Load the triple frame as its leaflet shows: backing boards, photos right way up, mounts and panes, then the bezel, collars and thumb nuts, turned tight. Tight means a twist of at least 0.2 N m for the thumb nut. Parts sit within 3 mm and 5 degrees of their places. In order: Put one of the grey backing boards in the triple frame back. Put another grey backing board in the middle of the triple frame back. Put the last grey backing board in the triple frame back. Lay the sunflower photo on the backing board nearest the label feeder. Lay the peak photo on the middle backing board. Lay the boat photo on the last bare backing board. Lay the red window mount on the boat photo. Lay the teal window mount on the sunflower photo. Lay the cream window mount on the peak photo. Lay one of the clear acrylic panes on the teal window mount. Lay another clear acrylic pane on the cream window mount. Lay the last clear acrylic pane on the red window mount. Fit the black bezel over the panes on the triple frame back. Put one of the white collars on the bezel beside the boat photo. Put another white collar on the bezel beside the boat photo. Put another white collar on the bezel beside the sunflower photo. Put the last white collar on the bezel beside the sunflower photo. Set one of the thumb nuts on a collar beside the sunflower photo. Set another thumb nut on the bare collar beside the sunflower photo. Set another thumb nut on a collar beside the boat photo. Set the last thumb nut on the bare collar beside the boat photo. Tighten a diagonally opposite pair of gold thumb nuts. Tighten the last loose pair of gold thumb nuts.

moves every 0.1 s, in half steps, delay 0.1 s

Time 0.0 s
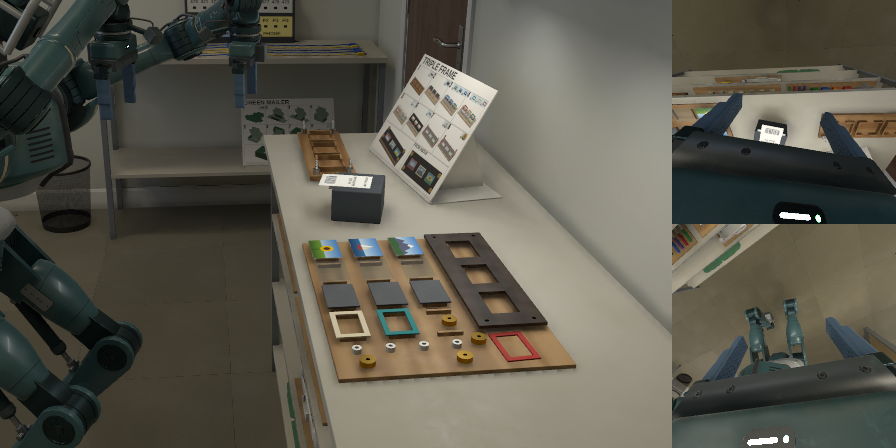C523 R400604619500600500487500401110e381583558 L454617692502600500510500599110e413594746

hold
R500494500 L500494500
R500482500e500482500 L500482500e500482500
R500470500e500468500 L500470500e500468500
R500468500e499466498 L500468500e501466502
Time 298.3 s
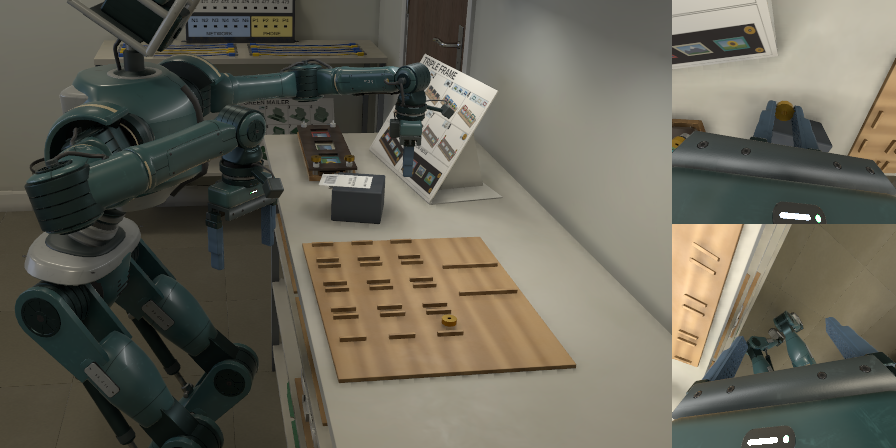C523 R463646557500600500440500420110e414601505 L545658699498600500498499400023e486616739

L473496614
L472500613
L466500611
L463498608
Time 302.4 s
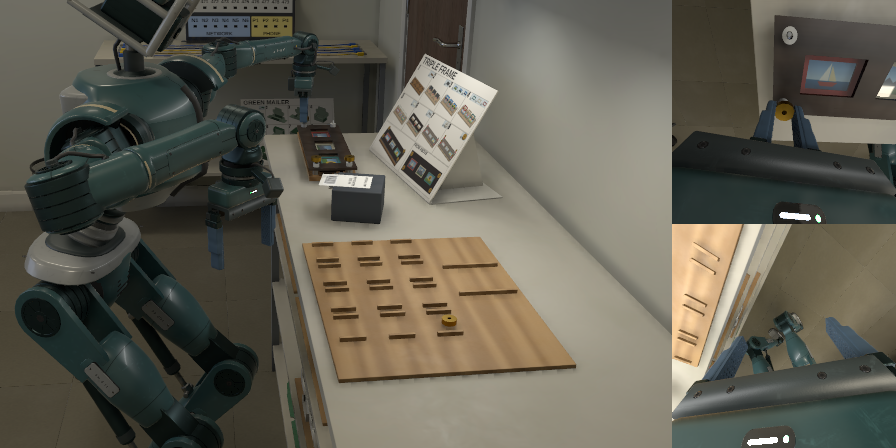C523 R463646557500600500440500420110e414601505 L482666826498600500498500400023e430611771

L498506501
hold
L500502500
L500500500
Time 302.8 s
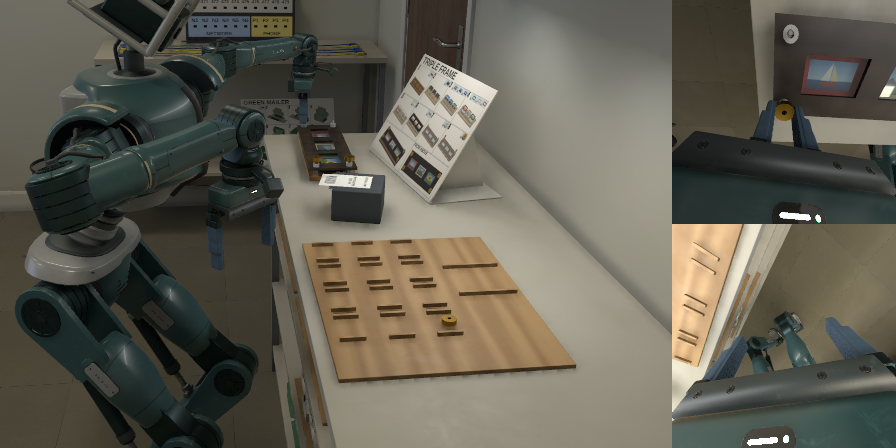C523 R463646557500600500440500420110e414601505 L482667826498600500498500400023e430611771

hold
hold
L500498500500500500515
L500498500500500500511
hold
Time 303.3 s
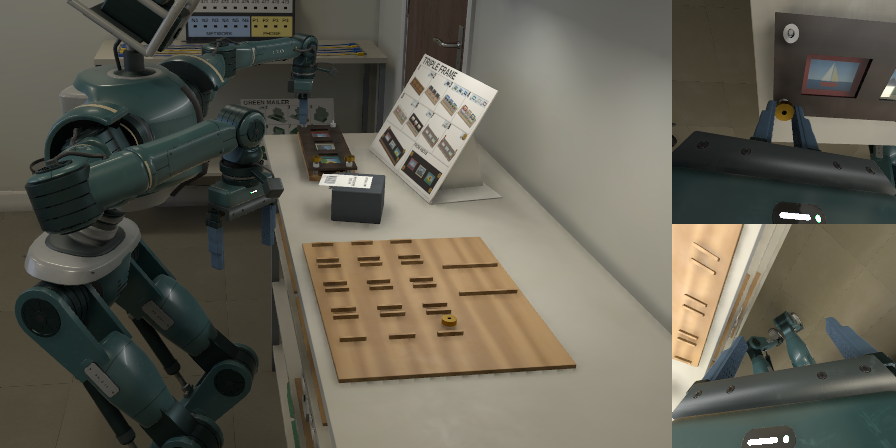C523 R463646557500600500440500420110e414601505 L482667826498600500498500400023e430611771

hold
L499498498
L498480492
L494464485e478502501
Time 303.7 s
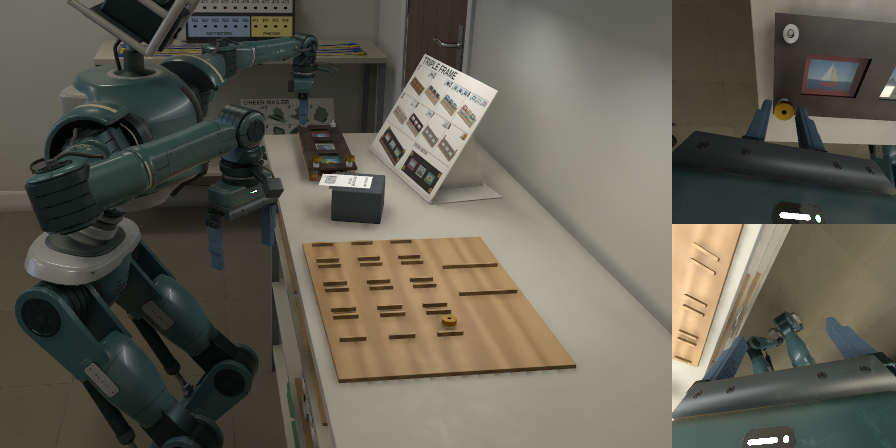C523 R463646557500600500440500420110e414601505 L482667826498600500498500400034e429611771

L487468466
L480484454
L484494466
L494498485
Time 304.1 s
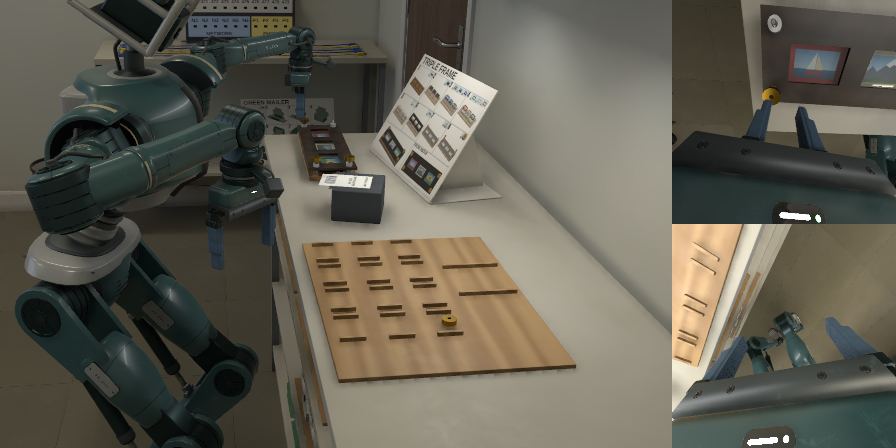C523 R463646557500600500440500420110e414601505 L479661820498600500498500400034e421611771

hold
hold
B500499499
B502496496
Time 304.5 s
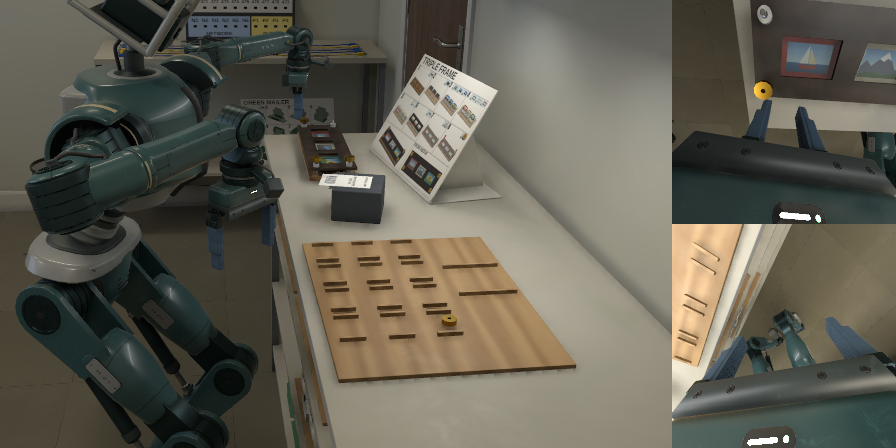C523 R463646557500600500440500420110e414601505 L478661818498600500498500400034e419610771

B506490489
B510483481
B513476474
B515471468
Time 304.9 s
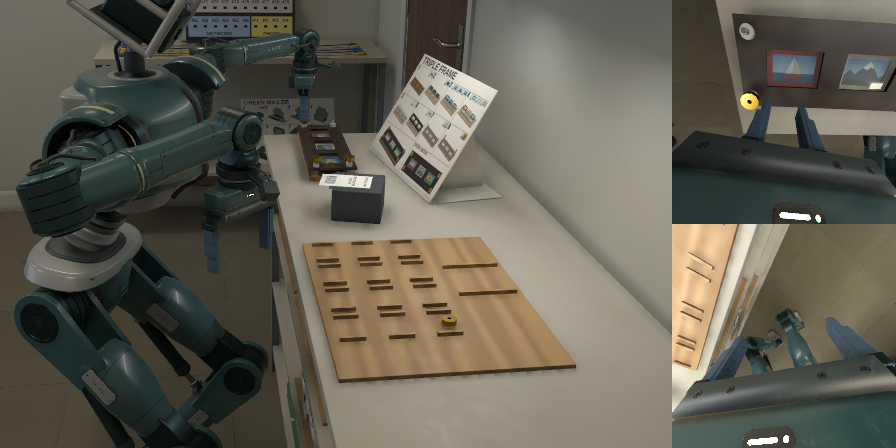C523 R462646552500600500437500422110e411601501 L485661811498600500495499400034e424610766

B517467464
B519465462
B519465462
B518466463
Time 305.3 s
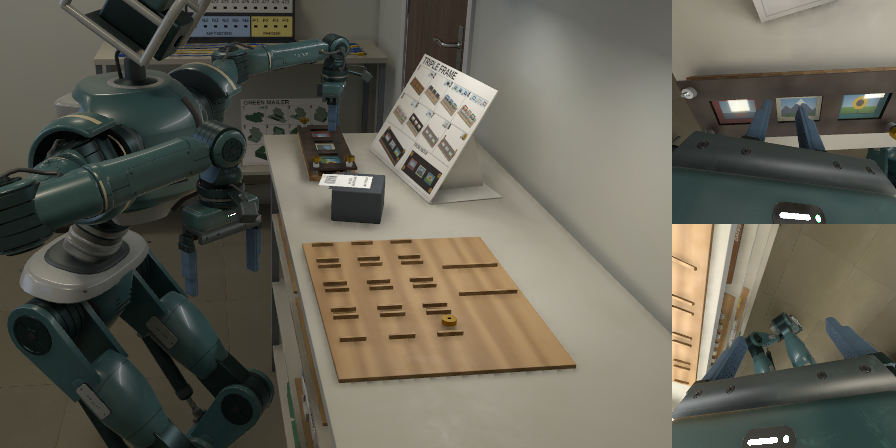C523 R457646531500600500430500429110e401601486 L506661787498600500485500401034e441610749

B516469466
B513474471
B510480478
B507487486
